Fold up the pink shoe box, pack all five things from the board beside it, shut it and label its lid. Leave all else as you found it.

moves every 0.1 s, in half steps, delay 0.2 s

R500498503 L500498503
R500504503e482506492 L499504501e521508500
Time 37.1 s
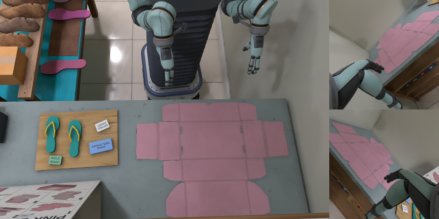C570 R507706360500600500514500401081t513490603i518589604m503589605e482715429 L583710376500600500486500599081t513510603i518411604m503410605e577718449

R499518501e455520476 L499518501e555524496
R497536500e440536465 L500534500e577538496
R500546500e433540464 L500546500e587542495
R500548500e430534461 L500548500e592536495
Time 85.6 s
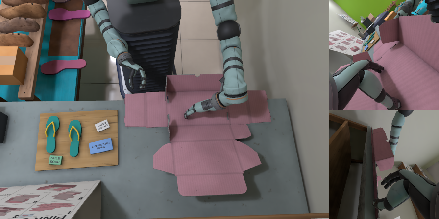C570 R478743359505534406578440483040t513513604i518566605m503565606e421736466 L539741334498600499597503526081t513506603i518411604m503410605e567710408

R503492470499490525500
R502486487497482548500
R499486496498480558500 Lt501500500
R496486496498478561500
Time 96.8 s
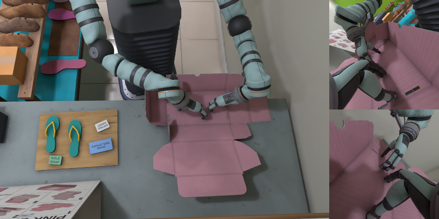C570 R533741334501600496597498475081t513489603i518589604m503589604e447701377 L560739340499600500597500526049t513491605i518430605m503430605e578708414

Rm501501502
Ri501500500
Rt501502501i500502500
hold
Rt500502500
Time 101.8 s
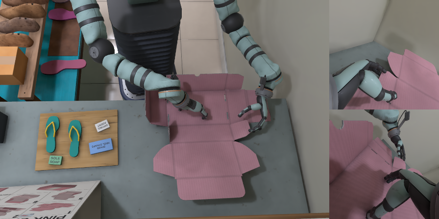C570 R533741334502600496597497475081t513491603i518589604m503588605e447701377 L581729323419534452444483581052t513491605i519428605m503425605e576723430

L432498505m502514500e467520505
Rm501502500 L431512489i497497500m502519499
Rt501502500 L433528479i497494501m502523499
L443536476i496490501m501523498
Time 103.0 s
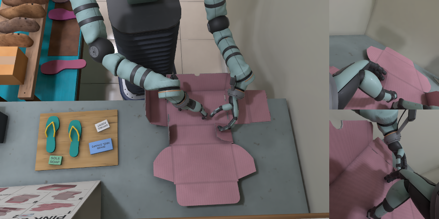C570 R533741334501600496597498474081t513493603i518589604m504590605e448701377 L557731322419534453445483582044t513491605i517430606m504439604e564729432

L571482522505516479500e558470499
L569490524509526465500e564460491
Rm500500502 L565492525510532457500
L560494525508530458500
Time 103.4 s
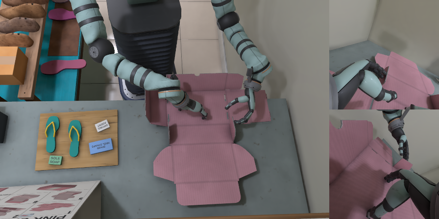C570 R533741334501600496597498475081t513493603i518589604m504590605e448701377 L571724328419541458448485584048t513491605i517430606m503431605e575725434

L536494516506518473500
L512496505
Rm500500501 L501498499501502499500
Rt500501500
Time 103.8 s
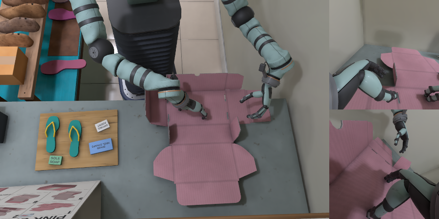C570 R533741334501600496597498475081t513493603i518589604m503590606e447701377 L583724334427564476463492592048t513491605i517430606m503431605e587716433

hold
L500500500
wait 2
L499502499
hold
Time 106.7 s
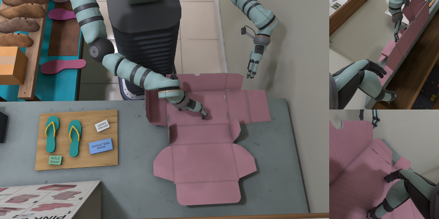C570 R533741334501600496597498475081t513492602i518589604m503590605e448701377 L593736380495590456523544587048t513491605i517430606m503431605e580727482

L474500462503520497500
L490488458509528495500
L495480456516534494500i501499499m502498500
L501476456517536492500
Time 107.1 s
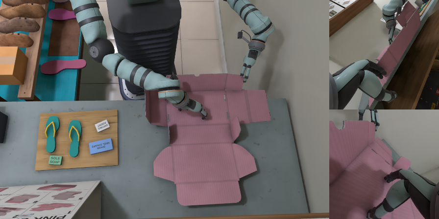C570 R533741334501600496597498474081t512492602i518589604m503589605e447701377 L587738373489590458538543582048t513491605i517431606m502432605e582727476

L501478462516536491500m502498500
L498478467513534491500m502498500
Rt501502500 L492480470515534492500i500500501
Rm500501501 L490482471515534492500
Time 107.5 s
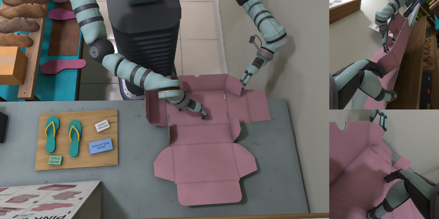C570 R533741334501600496597498474081t513492602i518589604m504589605e447701377 L587734366485595471559532575049t513491605i518430605m503430605e593719464

L489482472515534492500
Rm500501501 L484482476515534492500
L480484478513534494500
L476486479513534494500m500500501
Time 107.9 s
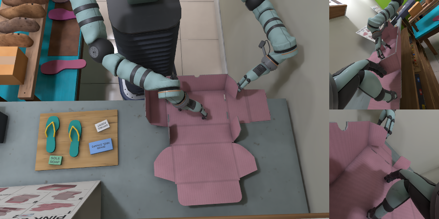C570 R533741334501600496597498475081t513492602i518589604m504590605e447701377 L584730360485598488580519557049t513491605i518430606m504430605e601707446

Rt502501501 L470488481514534495500
L461490486516532497500
L451494493513530496500
Rm500502501 L442500504510526494500e482498465
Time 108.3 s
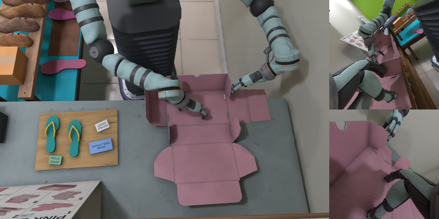C570 R533741334501600496597498475081t513492602i518589604m504589605e447701377 L579728356487599500591512539049t513491605i518430606m504430606e600702435

L440510516508524491500i500499499m499500499
L443522527505520488500
L457524527502512490500
L481514514502506496500
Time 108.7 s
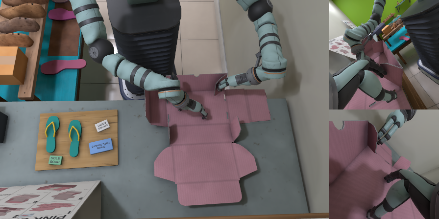C570 R533741334501600496597498475081t513493603i518589604m504589605e447701377 L565731359496599510598502519048t513491605i518432605m503430605e597701427

Rm499502501 L504496499497502500500i500498500
Rt502501500 L528474483486500499500
L544464477476500497500
L549472483469502495500
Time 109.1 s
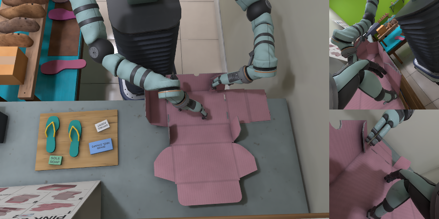C570 R533741334501600496597498475081t513493603i518589604m504590605e448701377 L564731360498600507599501516049t513491605i518430605m503430605e597702428

L547476490468504494500
L544466493469506495500
L535458482473506497500i500501500
L519458461480504496500e491492475
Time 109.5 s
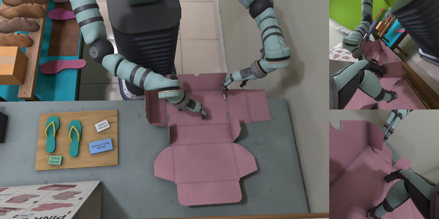C570 R533741334501600496597498475081t513493603i518589604m503590605e447701377 L575724357501599485599501514049t513491605i518429605m503430605e599701432

L501464438486502496500e477488448
L485474417490502498500e464482427
L476484404492502500500
Rt503501500 L472488399493502498500
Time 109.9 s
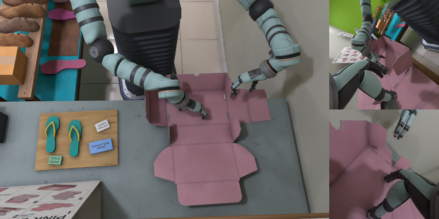C570 R533741334501600496597498475081t513493603i518589604m503590605e447701377 L577716343503595470599501510049t513492605i518430605m503430605e596698423

L475488415493500498500
L484492455
hold
hold
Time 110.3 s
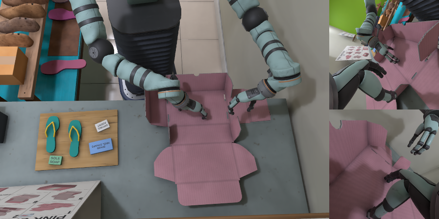C570 R533741334501600496597498475081t513493602i518589604m504590605e447701377 L573714327502594467600501509049t513492605i518430605m503430605e588693410

Rm499501500
hold
hold
L501500499
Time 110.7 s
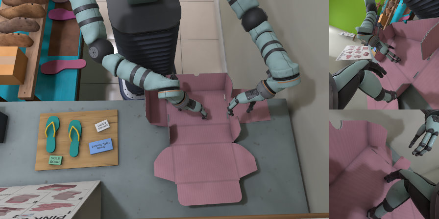C570 R533741334501600496597498475081t513493602i518589604m503590605e448701377 L573714327503594466600500510049t513492605i518430605m503430605e587693409

L503498497
hold
hold
hold
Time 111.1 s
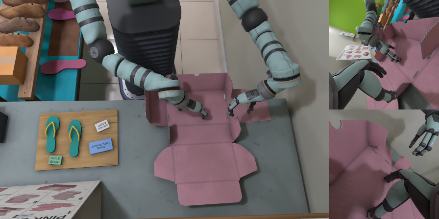C570 R533741334501600496597498475081t513493602i518589604m503590605e448701377 L573714326503594466600500510049t513492605i518430605m503430605e587692409

Rm499501501
hold
hold
Rm500501502
hold
hold
Rm499500501 L500500500
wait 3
L501518489t500497500i500503500m500503500
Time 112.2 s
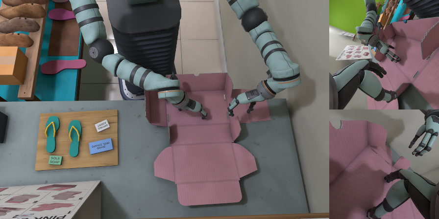C570 R533741334501600496597498475081t513493602i518589604m503590605e447701377 L573714326503594466600500510049t513492605i518430605m503430605e587692409

L501538480t500495500i500505500m500505500
L503546479i500505500
L503546479t500496500i500505500m500505500
L503544479500498500500t500499500i500501500m500501500
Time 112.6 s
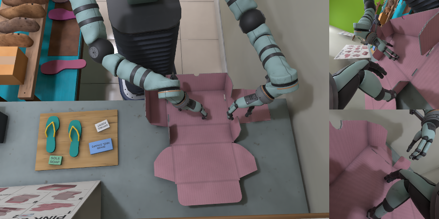C570 R533741334501600496597498475081t513493602i518589604m503590605e447701377 L573719324503594466600501510042t513489605i518434605m503433605e585693407

L504540480t500493499i500504500m500502500
L501524489t500499500i500501500m500502500
Lt500496500i500503500
L500500500t500489498i500507499m500505499
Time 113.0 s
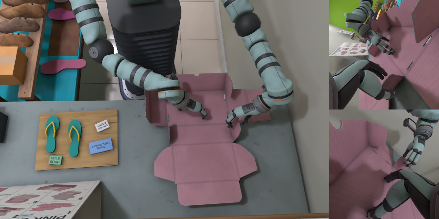C570 R533741334501600496597498475081t513493602i518589604m503590605e447701377 L574729319503594466599501511033t513483604i518438605m503437605e580692403

Lt499500500i500499500m500500501
Lt500503500m500499500
Lt500506501i500496501
Lm500499500
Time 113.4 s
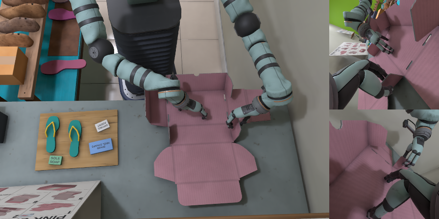C570 R533741334501600496597498475081t513493602i518589604m503590605e447701377 L574729319503594466599501511029t513481604i518439605m503438605e580693403

Lt500496500i500503500m500504500
Lt500494500i500505500
Li500505500m500505500
Lt500496500i500505500m500505500
Rm500500501 Lt500496500i500505500m500505500
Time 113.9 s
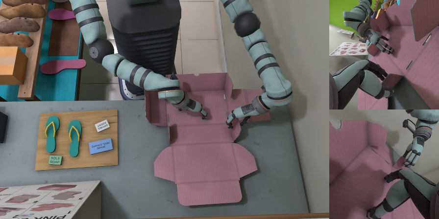C570 R533741334501600496597498475081t513493602i518589604m503590605e447701377 L574729319503594466599501511026t513479604i518441605m503441605e580693403

Lt500496500i500505500m500505500
Lt500496500i500505500m500505500
Lt500496500i500505500m500505500
Lt500496500i500506500m500505500
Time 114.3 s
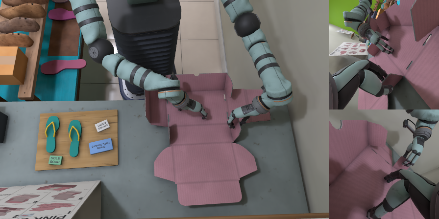C570 R533741334501600496597498475081t513493602i518589604m504590605e447701377 L574729319503594466599501511015t513475604i518447605m503447605e580693403

Lt500496500i500506500m500505500
Lt500496500i500506500m500505500
Lt500495500i500506500m500505500
Lt500495500m500505500
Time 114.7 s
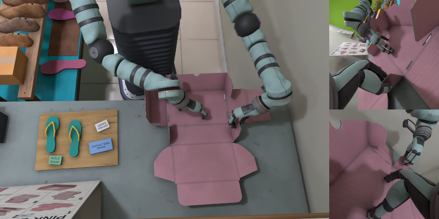C570 R533741334501600496597498475081t513493602i518589604m504590605e447701377 L574729319503594466599501511005t513470605i518453606m503453605e580693403

Lt500496498i500504498m500501499
Lt501490496i499507497m500502498
Lt501484493i499510495m501504497
Lt501484493
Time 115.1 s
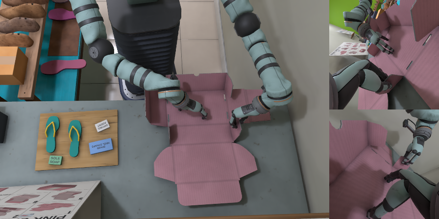C570 R533741334501600496597498475081t513493602i518589604m504590605e447701377 L574729319503594466599501511001t513469605i518456606m503456606e580693403

Rm499499500 Li499511496m501505498
Lt501485494
Rm499499501
Li499511495
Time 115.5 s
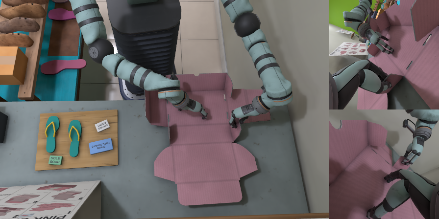C570 R533741334501600496597498475081t513493602i518589604m504590605e447701377 L574729319503594466599501511000t513467604i518456605m504456605e580693403

hold
L498498504
L492496521
L488496535
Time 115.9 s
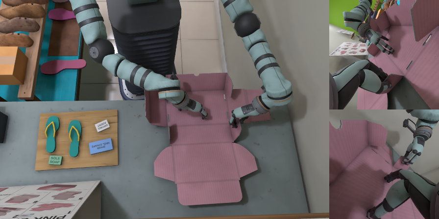C570 R533741334501600496597498475081t513493602i518589604m503590605e448701377 L574729319503594466599501511000t514468604i519457605m504456605e580693403

L489500542
L493506544
Rt502501500m499499502 L496512544t503484494
L499518541
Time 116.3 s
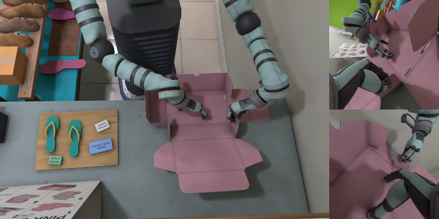C570 R533741334501600496597498475081t513493602i518589604m503590605e448701377 L571728325503594466599500511000t512468604i520458605m504457605e583699410

L498526537
L498530531t505484494
L497530524
L498526515
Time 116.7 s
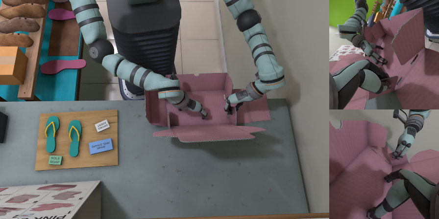C570 R533741334501600496597498475081t513493602i518589604m503590605e447701377 L570733335503594465599501511000t511468604i520458605m504457605e587707420

L500514508t506484494
hold
L501504501t507483493
Rm499499501
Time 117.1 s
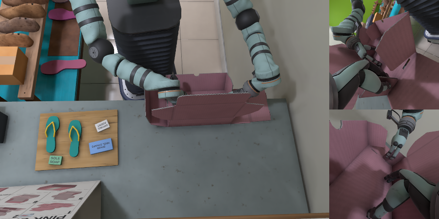C570 R533741334501600496597498475081t513493602i518589604m503590605e447701377 L570736337503594466599501511000t511468604i520458605m504457605e587708422

hold
Lt508484494i497511495
hold
Rm499498501
R494492503501506504500t500513503i500490501m500494500 Lt508476489i494515492m500506497
R493448507500514500500t500518502i500485501m500488500 Lt509471485i493518490m500508496
R494404508499520496500t499516502i500485501m500488500
R494390514497524494500t499511500i500488500m500488500e473460470
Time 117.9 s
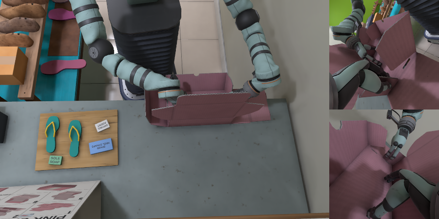C570 R533740334500600496596499474080t514495603i518587605m503589605e447701377 L570736337503594466599501511000t513468604i521459605m504457604e587708422

R493404522495528491500t499503500i500495500m500488500e472466474
R491426532492534488500t500503500i500495500m500489500
R489446542490540485500t500502500i500495500m500495500
R489462548487544482500t500499500i500499500m501500500
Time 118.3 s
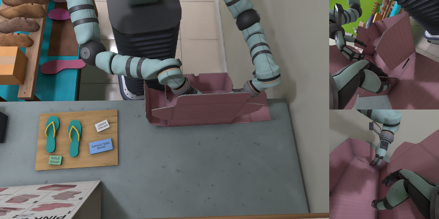C570 R532720337505600493590493457048t513511605i517570605m503573605e441696372 L570736337503594466599501511000t512467604i518458605m504457605e587708423

R490472552484548482500t500511498i500493499m500497499
R488478553484550482500t500501500i500499500m500498500e510522515
R490484555483550483500t500506500i500495500m500497500e515506508 Lt510472485
R492494558480548483500t500496500i500502500m500499500e531524526
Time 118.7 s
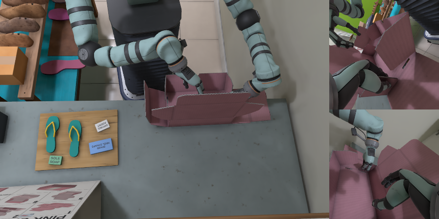C570 R530710348514597478565474429037t513516604i518565605m504567605e439702375 L570736337503594466599501511000t512467604i518458605m504457605e587708423

R493510565475548484500t500497500i500501500e545554554
R494530575470546487500
R494544580465544491500
R496552579464544492500e546554582
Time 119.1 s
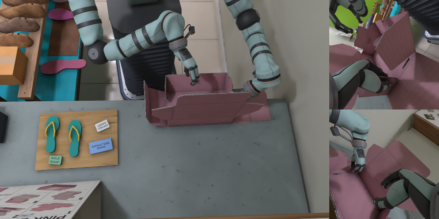C570 R528709358516590461536457417037t513515604i518565605m504565605e445708381 L570736337503594466599501511000t513467604i518458605m504457605e587708423

R496542562471534494500e536530559
R498520531486516499500e520512528
Lt511472484m500509495
hold
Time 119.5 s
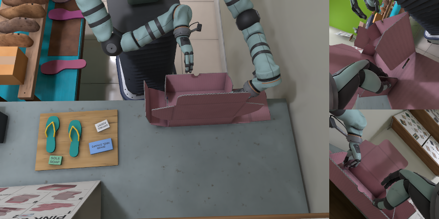C570 R527719373507577436507436424039t513514604i518565605m503565605e453719397 L570736337503594466599501511000t513467604i518458605m504457605e587708422

R497498500500500500500
R499510493
R500532479e490482471
R499546469e490470458
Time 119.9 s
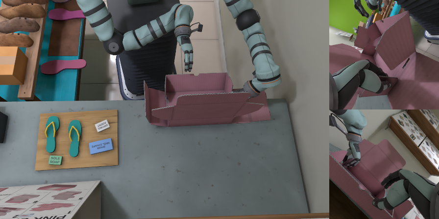C570 R527719374505576435506435424039t513514604i518565605m503565605e454720398 L570736337503594466599501511000t513467604i518458605m506457604e587708422

R496548466e489478467 L499504501
R496536474503500500500e491492484
R496516490
R497502500501500499500
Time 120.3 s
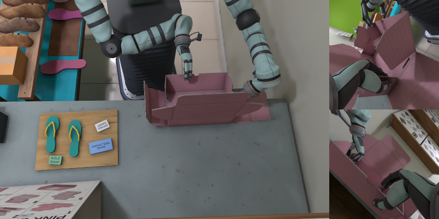C570 R527729367505576435506435425039t513514604i518565605m503565605e452716392 L570736337503594466599501511000t514467604i518458605m506457604e587708422

hold
R499496501
hold
hold
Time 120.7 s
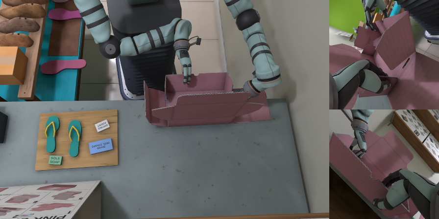C570 R527731366505576436506435424039t513514604i518565605m503565605e451716391 L570736337503594466599501511000t514467604i518458605m506457604e587708422

R497496503
Lt511472485m498510495
R497496500
hold
Lt511472484m499509495
Rt500503500i500498500m500498500
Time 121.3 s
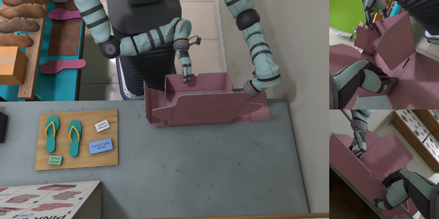C570 R527731366505576436506435424039t513514604i518565605m503565605e451716391 L570736337503594466599501510000t514467604i518458605m505457605e587708422

Rt500505500i500495500m500496500 Li497519490m500508496
Rm500496500 Lt512472484m502506497
Rt500504500i500495500m500496500
Rt500504500i500496500m500496500
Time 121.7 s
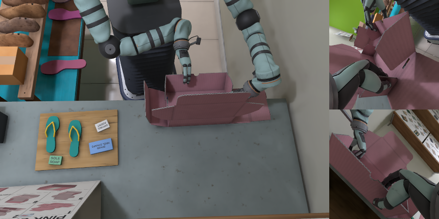C570 R527731366505576436506435424033t513517604i517562605m503562605e451716391 L570736337503594466599501510000t514467604i518458605m502457605e587708422

Rt500504500i500496500m500496500 Lm500508496
Rt500504500i500496500m500496500
Rt500504500i500496500m500496500
Rt500504500i500496500m500496500
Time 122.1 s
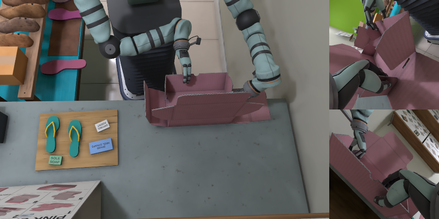C570 R527731366505576436506435424024t513521604i517557605m504558605e451716391 L570736337503594466599501510000t514467604i518458605m503456605e587708422

Rt500504500i500495500m500496500
Rt500504500i500495500m500496500
Rt500504500i500495500m500496500
Rt500504500i500495500m500496500
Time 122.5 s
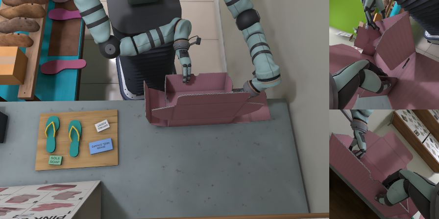C570 R527731366505576436506435424016t513525604i517553605m504553605e451716391 L570736337503594466599501510000t514467604i518458605m502456605e587708422

Rt500504500i500495500m500495500
Rt500504500i500495500m500495500
Rt500505500i500495500m500495500
Rt500505500m500495500
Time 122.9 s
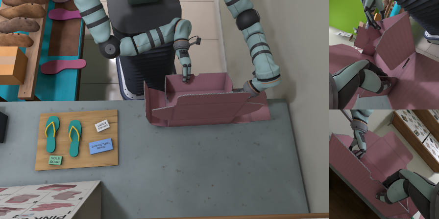C570 R527731366505576436506435424005t513530605i517546606m504548605e451716391 L570736337503594466599501510000t514467604i518458605m502456605e587708422

Rt500506498i500496498m500499499 Lt511473485i498520489
Rt501516493i499489494m500496497
Rt503526486i498483490m500493495
Rt503527485i498482490m501492495
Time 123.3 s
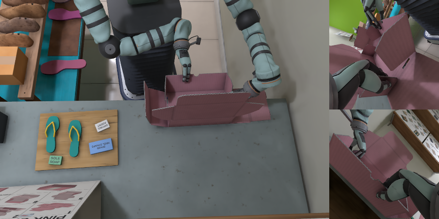C570 R527731366505576436506435424000t513532605i518544606m503544606e451716391 L570736337503594466599501510000t514467604i518458605m502456605e587708422

Ri498481490
Rt503526487m501492496
hold
hold
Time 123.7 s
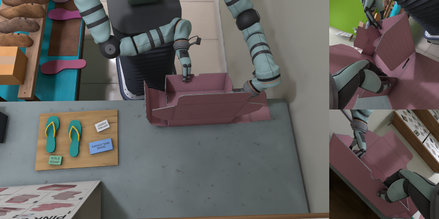C570 R527731366505576436506435424000t513534604i518543605m504544604e451716391 L570736337503594466599501510000t514467604i517458605m502456605e587708422

hold
R499496501503500500500
R500494494517500501500
R501492489532500503500 Lt510473485i499519489
R501490486540500502500 L500502500496500498500
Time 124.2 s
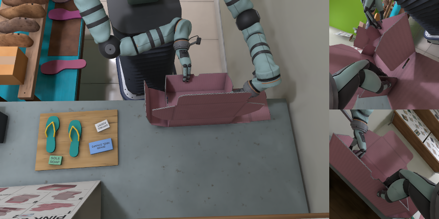C570 R527731366505578438506438422000t513534604i518543605m504544604e451716391 L570736337503594466599501510000t514467604i517458605m502456605e587708422

R501490486540500502500e505490490 L500502500493500498500
R501492486540500502500e504478480 L499500501492498500500
R499494484540500502500e505476479 L499500501492498500500
R499494484540500502500e504472475 L500500500490500498500
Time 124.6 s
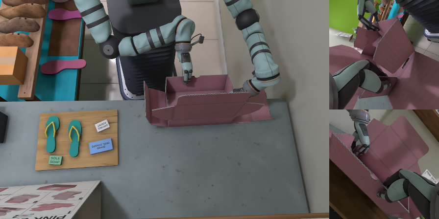C570 R527730363502594467507467406000t513533604i518543605m504544604e452714389 L570736337503592462599501510000t514467604i517457605m502456605e587710424

R498496483540500502500e506472476 L499500501490500498500
R498498480541500504500t504527486i498482491e508478485 L499500501492500500500
R500500482542500502500e508474482 L499498501492500500500
R500500482541500501500e502460469 L499498501486500499500
